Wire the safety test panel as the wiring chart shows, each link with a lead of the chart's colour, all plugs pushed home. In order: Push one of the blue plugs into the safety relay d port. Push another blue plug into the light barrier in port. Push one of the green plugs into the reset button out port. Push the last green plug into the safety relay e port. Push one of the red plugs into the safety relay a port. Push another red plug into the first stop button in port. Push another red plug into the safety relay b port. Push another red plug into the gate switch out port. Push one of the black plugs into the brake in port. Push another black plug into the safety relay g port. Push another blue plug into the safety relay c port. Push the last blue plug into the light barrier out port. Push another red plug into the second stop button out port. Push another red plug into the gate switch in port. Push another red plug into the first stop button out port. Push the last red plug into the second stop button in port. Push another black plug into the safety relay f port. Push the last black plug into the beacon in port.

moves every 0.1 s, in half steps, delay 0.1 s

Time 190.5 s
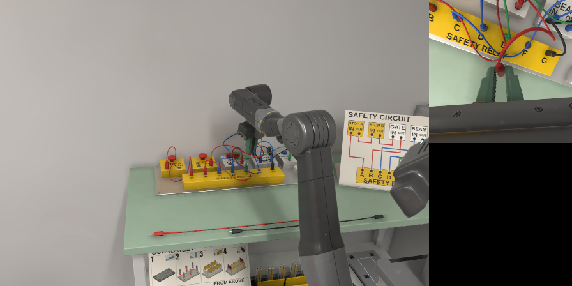C524 R536643555494597524582491556013e559580450

R456508576528508524500
R458518573529508525500
R464528564531510523500
R472546551529510522500
R480560537527508521500
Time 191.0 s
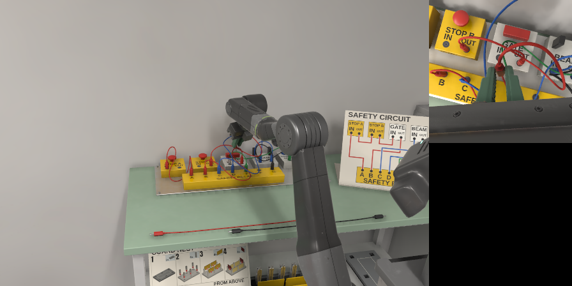C524 R524647574478584549588495547013e556583456

R491564523522506518500
R496560511514506511500
R500546504507504504500
R500526500
R501510498
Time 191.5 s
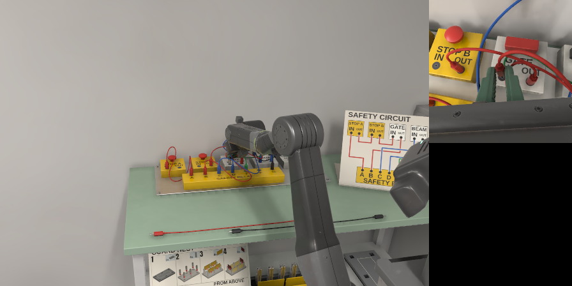C524 R521662581472572564591500541013e555585459

hold
R501500498
R501500498502500501500
hold
hold
